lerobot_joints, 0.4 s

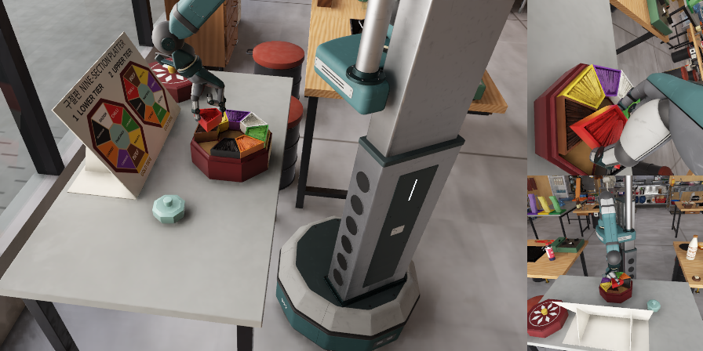R joints -75 57 78 76 150, 180 479 150, -28 12 -95, 16 -97 -17, 38, tips 15 10 125, 15 82 126, 6 44 65. Torso joints 737. Base. Camera -759 750 793, 68 -32 -67, -40 -92 3
{"j1.pos": -75.5, "j2.pos": 56.6, "j3.pos": 78.4, "j4.pos": 75.6, "j5.pos": 149.7, "grip.pos": 39, "thumb_x.pos": 14.9, "thumb_y.pos": 10.4, "thumb_z.pos": 124.6, "index_x.pos": 14.8, "index_y.pos": 82.0, "index_z.pos": 125.5, "middle_x.pos": 6.3, "middle_y.pos": 43.8, "middle_z.pos": 65.4, "t1.pos": 737.2, "forward.pos": 0.0, "left.pos": 0.0, "turn_left.pos": 0.0}

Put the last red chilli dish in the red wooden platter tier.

{"j1.pos": -79.9, "j2.pos": 58.0, "j3.pos": 77.9, "j4.pos": 74.6, "j5.pos": 149.1, "grip.pos": 24, "thumb_x.pos": 15.1, "thumb_y.pos": 16.7, "thumb_z.pos": 124.4, "index_x.pos": 15.2, "index_y.pos": 75.5, "index_z.pos": 125.3, "middle_x.pos": 6.3, "middle_y.pos": 43.9, "middle_z.pos": 65.3, "t1.pos": 737.2, "forward.pos": 0.3, "left.pos": 0.0, "turn_left.pos": 0.0}
